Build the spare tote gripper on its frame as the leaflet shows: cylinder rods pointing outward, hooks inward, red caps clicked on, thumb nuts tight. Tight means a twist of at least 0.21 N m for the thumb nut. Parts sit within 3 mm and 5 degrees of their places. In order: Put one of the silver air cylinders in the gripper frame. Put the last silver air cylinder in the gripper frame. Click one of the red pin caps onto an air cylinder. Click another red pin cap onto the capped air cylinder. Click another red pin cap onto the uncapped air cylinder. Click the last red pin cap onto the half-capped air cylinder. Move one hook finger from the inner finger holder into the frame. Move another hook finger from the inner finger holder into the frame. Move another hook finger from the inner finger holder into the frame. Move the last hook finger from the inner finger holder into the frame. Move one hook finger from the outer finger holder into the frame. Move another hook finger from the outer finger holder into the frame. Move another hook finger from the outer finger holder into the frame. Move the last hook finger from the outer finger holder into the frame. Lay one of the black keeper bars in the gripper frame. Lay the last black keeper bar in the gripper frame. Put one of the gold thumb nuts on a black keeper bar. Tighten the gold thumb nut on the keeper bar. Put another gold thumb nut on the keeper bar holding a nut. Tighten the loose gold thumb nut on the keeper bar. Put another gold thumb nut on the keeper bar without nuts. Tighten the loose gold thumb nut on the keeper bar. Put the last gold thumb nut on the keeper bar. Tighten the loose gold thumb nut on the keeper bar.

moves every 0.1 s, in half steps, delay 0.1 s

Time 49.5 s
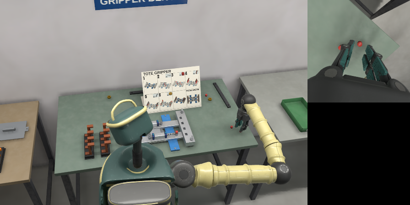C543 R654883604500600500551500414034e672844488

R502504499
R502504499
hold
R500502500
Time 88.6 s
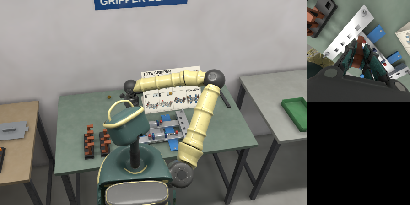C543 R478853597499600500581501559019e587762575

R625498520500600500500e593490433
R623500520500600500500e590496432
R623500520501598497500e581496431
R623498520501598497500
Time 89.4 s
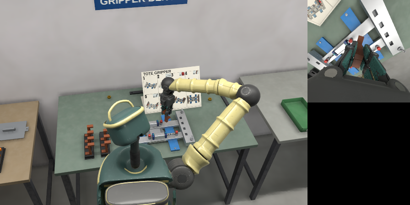C543 R532854606499600500567501426019e626761544

R611510516501566497500e555528447
R595514516499554498500e544526458
R567518513499536496500e527518475
R539518507501522497500
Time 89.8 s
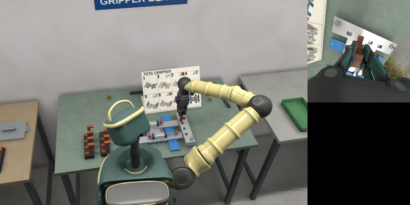C543 R555857610498600500527500404019e639767532

R516510503501510497500
hold
hold
hold
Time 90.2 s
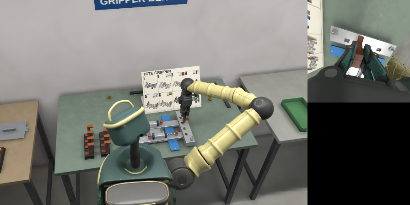C543 R558859610500600500520500402019e641769530

hold
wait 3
R491504499
R484508497
R486506497
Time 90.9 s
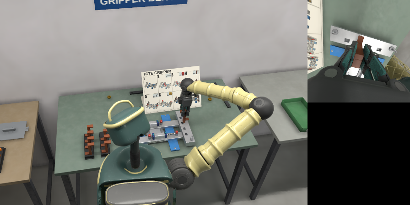C543 R557860610500600500520500402019e641769530

R493506498
R500508500
R500514500
R500520500
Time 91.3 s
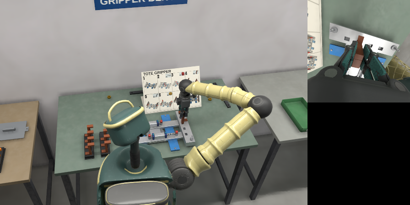C543 R556862610500600500520500402019e640768532

R500524500
R497518499
R497510499
R499504498
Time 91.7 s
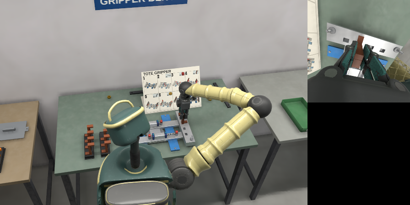C543 R556866610500600500520500402019e640769533

hold
hold
hold
R498500501500500500514
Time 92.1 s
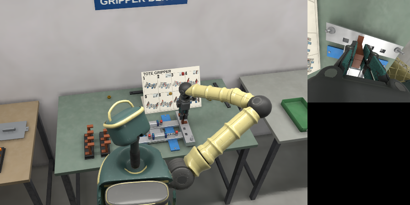C543 R556867610500600500520500402019e640770533

R498500501500500500512
hold
hold
hold
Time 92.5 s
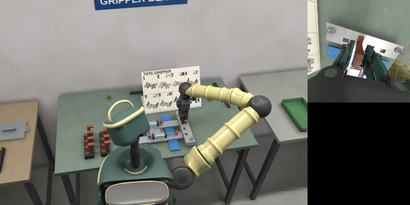C543 R556867610500600500520500402032e640770533

hold
hold
R499462498
R497424499500498500500
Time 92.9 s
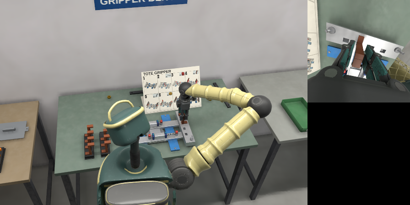C543 R556867610500600500520500402032e640770533

R490408495499490498500
R475416490499478498500
R439446480500460500500e478478510
R404480465498444501500e465478537
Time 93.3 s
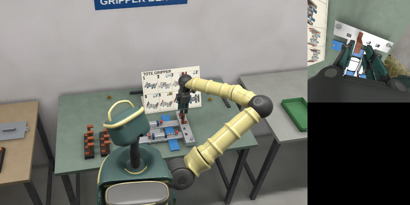C543 R553849609500600500529500404032e639764529

R384502458497428499500e449476553
R377510456499418498500e441480560
R374512453500410500500
R376512452499404503500
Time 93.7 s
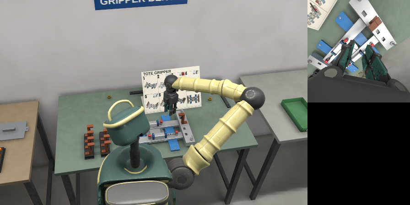C543 R531847601501600500572500430032e628759539

R376512454496402501500
R374512453498398501500
R374514455499396503500
R376514454497394503500
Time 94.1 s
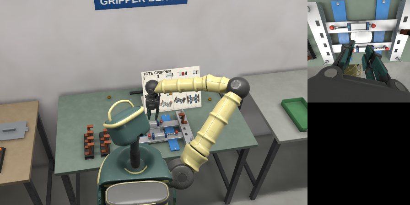C543 R504849591501600501600499497032e611756554

R378512454496398501500e410518578
R376512454498398501500
R376514454499402503500
R375514451499404503500
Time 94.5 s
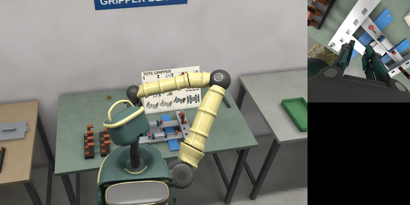C543 R477852581501600500573499569032e590758570

R376516452499410503500
R378520454498418501500
R388522458498430501500
R402524462499442503500
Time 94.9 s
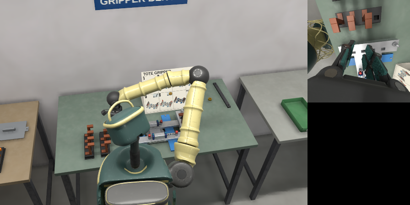C543 R451855571501600501514499599032e563762583

R431526475499460503500
R460524485499476503500
R485514493
R495506498501496502500
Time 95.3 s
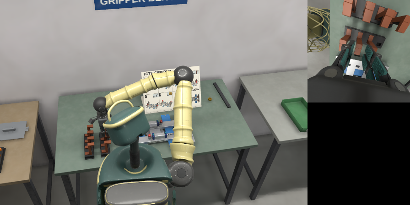C543 R435860565501600500481500598032e547767588

hold
hold
hold
hold
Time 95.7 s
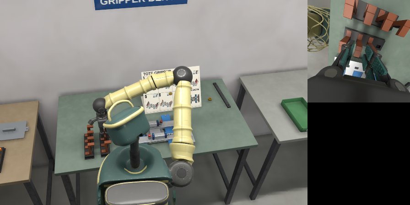C543 R434861565500600500480500598032e546768588

hold
R502522499
R502544499
R502550499
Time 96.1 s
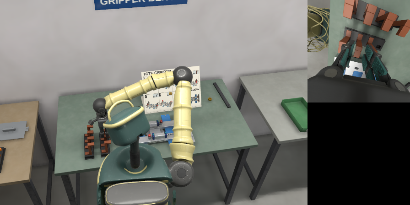C543 R435862565500600500480500598032e546768589

R500540500
R500530500
R500518500
R500508500
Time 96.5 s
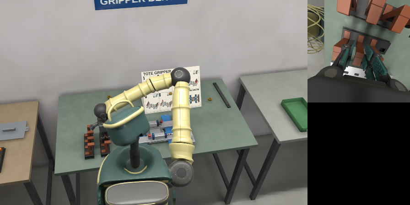C543 R435872565500600500480500598032e543772591

hold
hold
R500498500500500500478
hold
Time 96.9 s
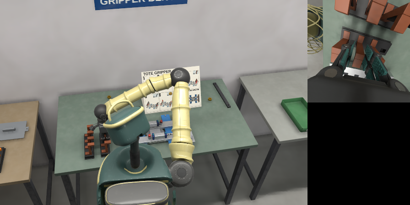C543 R435873565500600500480500598032e543773591

hold
hold
hold
hold
R500474500
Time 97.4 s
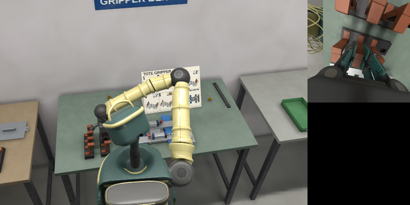C543 R435873565500600500480500598019e543773591

R500446500e515484490
R500438500
R499450498
R497472499
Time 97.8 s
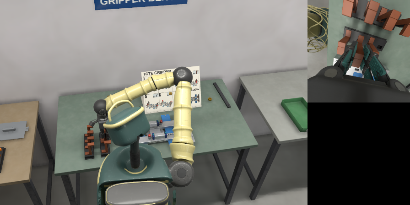C543 R435862565500600500480500598019e546770589

hold
hold
hold
hold
R529488504500516500500
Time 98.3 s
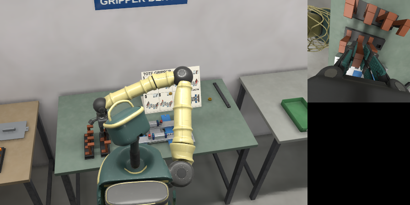C543 R435860565500600500480500598019e546768588

R562478511500532500500
R594476516500550500500
R613484518500566500500
R618488520500576500500
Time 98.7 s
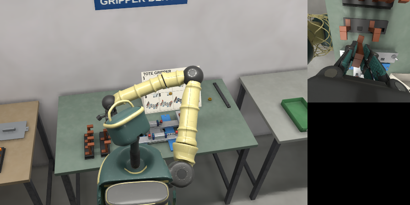C543 R450857567500600500509500600019e560764584

R621490521500582500500
R623490520499588498500
R623492520499594498500e615482431
R620494519501596497500e610488429
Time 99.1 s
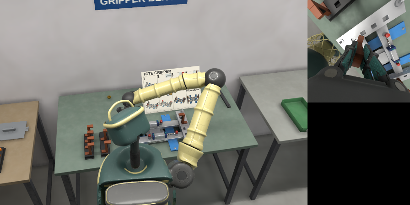C543 R477855572499600500567501574019e587758572

R621494521501600497500
R623492520499602498500
R622492518499600498500
R623494520501600497500
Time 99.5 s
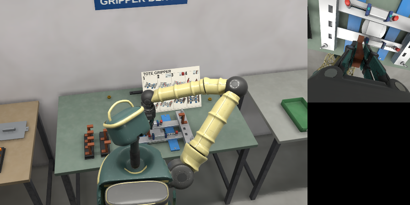C543 R504854576499600499600501508019e612757555

R624494522501600497500e595522411
R620494519501594497500e590534415
R623496520501592497500
R623500520501586497500
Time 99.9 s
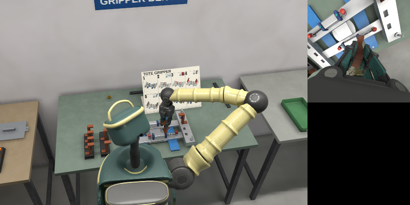C543 R530853580498600500579501438019e634763535

R620504519501580497500
R609510517500566496500e564562438
R594518516499554496500e553566454
R562524513499536496500e538560477
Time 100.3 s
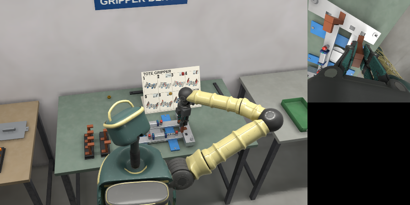C543 R555855584498600500535501406019e651776517

R533522507500522496500e526554497
R511514502
hold
R498498501500500500500
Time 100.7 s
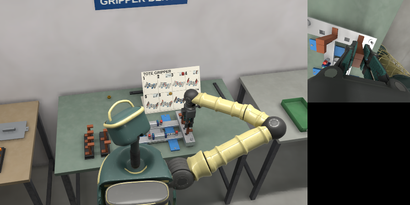C543 R562860585500600500521500402019e658788515

hold
R500498500
hold
hold
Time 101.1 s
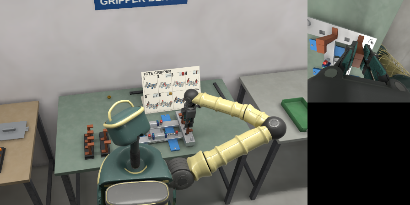C543 R562859585500600500521500402019e658788515

hold
hold
R493502498e500504506
R489506498e500508513
R491508499e502514512
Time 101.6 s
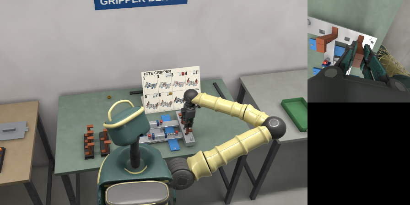C543 R561860585500600500521500402019e658788515

R496508500e505518507
R497510499e507522506
R498512501e507526508
R498520501e508530510
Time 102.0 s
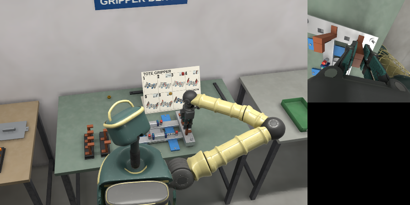C543 R560862585500600500521500402019e658792517

R500526500e507524506
R500520500e503512503
R497510499
R497504499
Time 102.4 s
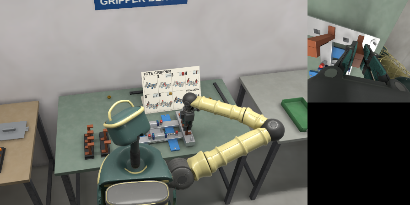C543 R560867585500600500521500402019e659796519

hold
hold
R499502498500500500514
R497502499500500500513
hold
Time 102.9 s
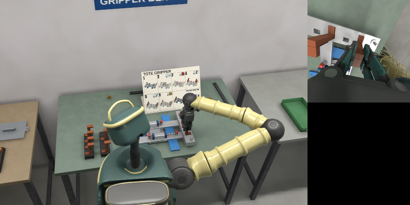C543 R560867585500600500521500402020e659796519

hold
hold
hold
hold
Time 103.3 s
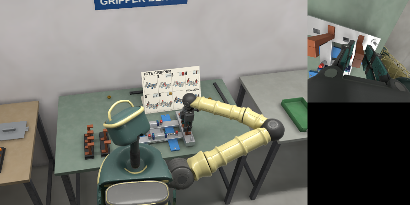C543 R560867585500600500521500402032e659796519

hold
hold
hold
hold
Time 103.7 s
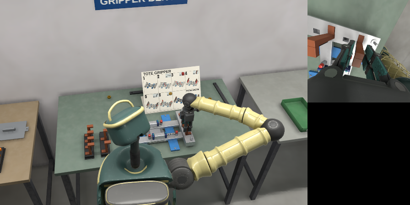C543 R560867585500600500521500402032e659796519

R500466500
R496432500500496500500
R474422493500480500500
R448430485500462500500
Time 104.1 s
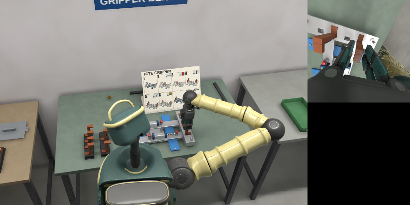C543 R560860585500600500522500402032e659794518

R415452478499446498500
R391472472499434498500e435420561
R380488470498422501500
R377498469498416501500
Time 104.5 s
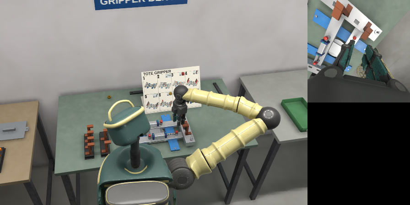C543 R544849581501600501557500418032e649778526

R381506467498412501500
R379508466499406503500e412460584
R377510469499402503500e409472589
R380512470497402503500e402480588
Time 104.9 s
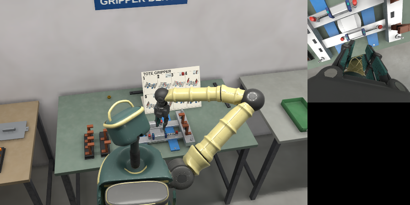C543 R517849574501600501596499471032e629765544

R379512466496400501500e394486589
R379512466499400503500e391496585
R379512468499402503500e386502583
R382512469499404503500e384510579
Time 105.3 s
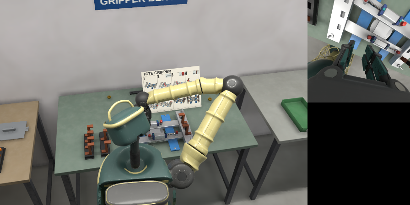C543 R491851567501600501589499545032e605760563

R379512468499406503500e379516575
R379514468498412501500e376522568
R379516466498416501500
R381518467499424503500
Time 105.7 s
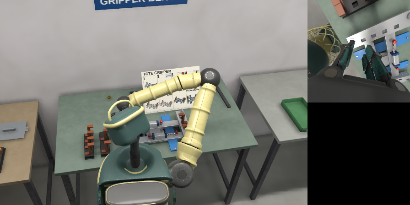C543 R465853560501600501539499592032e577762579

R393520470499434503500
R410524476499448503500
R437524485499464503500
R462522491501478502500
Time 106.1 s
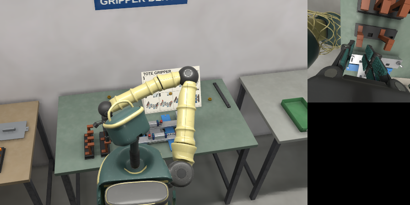C543 R442857554501600500490500600032e552768588

R485514495501490502500
hold
hold
hold
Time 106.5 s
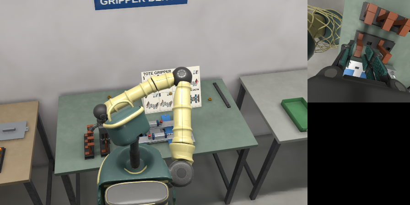C543 R437861552500600500480500598032e546770589

R498500501
hold
hold
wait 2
R500524500
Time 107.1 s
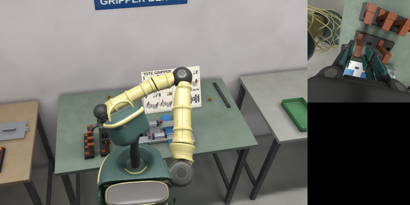C543 R437861553500600500480500598032e546770590

R500546500
R500550500
R500540500
R500528500
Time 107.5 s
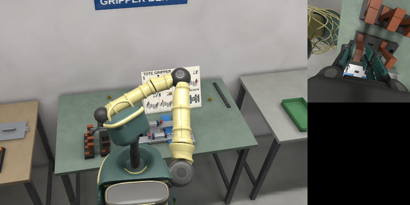C543 R437868553500600500480500598032e544773591

R500518500
R500508500
hold
hold
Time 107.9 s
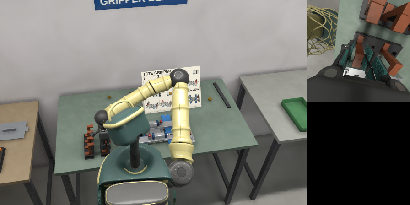C543 R437873553500600500480500598032e542775592

R500500500500500500478
hold
hold
hold
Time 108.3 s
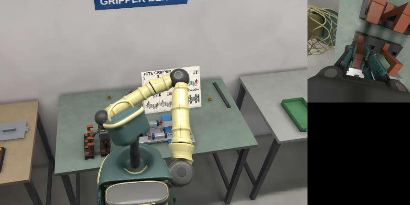C543 R437873553500600500480500598019e542775592

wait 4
R500472500e507494497
R500446500
R500440500
R499450498
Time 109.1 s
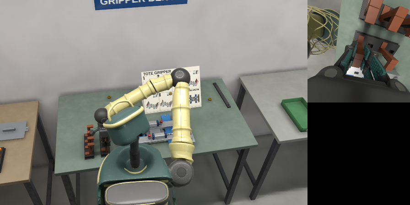C543 R437867553500600500480500598019e544773591

R497470499
hold
hold
hold
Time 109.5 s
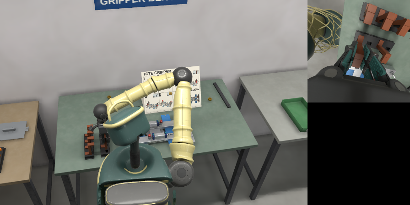C543 R437860553500600500480500598019e546770590

R500498500
hold
hold
R501500502
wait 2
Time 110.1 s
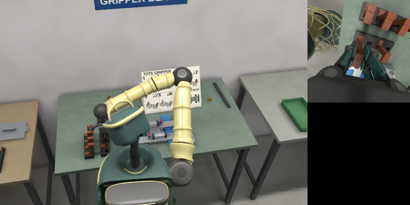C543 R437860553500600500480500598019e546770590

hold
R527488509500514500500
R557478521500532500500
R589476533500550500500
R609484540500564500500
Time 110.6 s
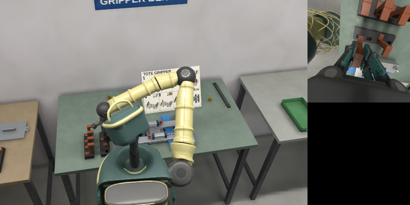C543 R443858555500600500492500600019e554768588

R616488542500576500500e631484457
R616490542500584500500e626486449
R617492544499590498500e623486441
R617494544501594497500e619488434
